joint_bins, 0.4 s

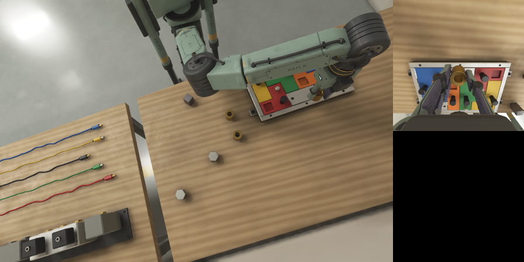R joints 14 114 -77 78 112 -107 76, 699 263 112, 0 -1 -100, -11 -99 1, 31. Torso joints 521. Base. Camera 875 -111 769, -33 -3 -94, 38 91 -16

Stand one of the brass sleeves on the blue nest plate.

100 127 119 123 127 134 147 2 128 128 128 128
